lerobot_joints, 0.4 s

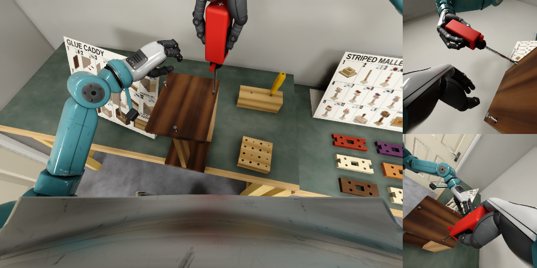R joints 87 30 -62 106 85 -80 11, 430 -32 1256, 0 0 -100, 44 90 0, 35, tips 15 21 124, 23 70 125, 3 71 125. L joints 15 19 -15 120 54 -43 -38, 493 77 1144, 63 -42 -65, -32 62 -72, 21, tips 15 -29 124, 21 -64 126, 4 -65 125. Torso joints 441. Base. Head 0 62. Camera 94 0 1479, 47 0 -88, 0 -100 0
{"right_j1.pos": 87.0, "right_j2.pos": 29.6, "right_j3.pos": -61.6, "right_j4.pos": 106.4, "right_j5.pos": 85.1, "right_j6.pos": -79.9, "right_j7.pos": 11.5, "right_grip.pos": 37, "right_thumb_x.pos": 15.3, "right_thumb_y.pos": 20.5, "right_thumb_z.pos": 124.2, "right_index_x.pos": 22.7, "right_index_y.pos": 70.2, "right_index_z.pos": 124.9, "right_middle_x.pos": 3.0, "right_middle_y.pos": 71.3, "right_middle_z.pos": 124.7, "left_j1.pos": 14.5, "left_j2.pos": 19.4, "left_j3.pos": -15.0, "left_j4.pos": 119.5, "left_j5.pos": 54.1, "left_j6.pos": -42.6, "left_j7.pos": -37.8, "left_grip.pos": 22, "left_thumb_x.pos": 15.2, "left_thumb_y.pos": -29.0, "left_thumb_z.pos": 124.3, "left_index_x.pos": 21.0, "left_index_y.pos": -64.5, "left_index_z.pos": 125.5, "left_middle_x.pos": 4.4, "left_middle_y.pos": -65.0, "left_middle_z.pos": 125.2, "t1.pos": 441.3, "forward.pos": 0.0, "left.pos": 0.0, "turn_left.pos": 0.0, "pan.pos": 0.0, "tilt.pos": 62.1}

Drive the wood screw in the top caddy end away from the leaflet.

{"right_j1.pos": 86.6, "right_j2.pos": 29.8, "right_j3.pos": -61.8, "right_j4.pos": 106.6, "right_j5.pos": 84.7, "right_j6.pos": -79.7, "right_j7.pos": 11.6, "right_grip.pos": 21, "right_thumb_x.pos": 22.9, "right_thumb_y.pos": 68.9, "right_thumb_z.pos": 101.8, "right_index_x.pos": 20.2, "right_index_y.pos": 42.0, "right_index_z.pos": 114.2, "right_middle_x.pos": 4.9, "right_middle_y.pos": 54.0, "right_middle_z.pos": 118.1, "left_j1.pos": 14.6, "left_j2.pos": 19.3, "left_j3.pos": -15.0, "left_j4.pos": 119.4, "left_j5.pos": 54.1, "left_j6.pos": -42.7, "left_j7.pos": -37.8, "left_grip.pos": 22, "left_thumb_x.pos": 14.8, "left_thumb_y.pos": -28.3, "left_thumb_z.pos": 124.7, "left_index_x.pos": 21.0, "left_index_y.pos": -64.4, "left_index_z.pos": 125.6, "left_middle_x.pos": 4.5, "left_middle_y.pos": -64.8, "left_middle_z.pos": 125.2, "t1.pos": 441.1, "forward.pos": 0.0, "left.pos": 0.1, "turn_left.pos": 0.0, "pan.pos": 0.1, "tilt.pos": 62.0}
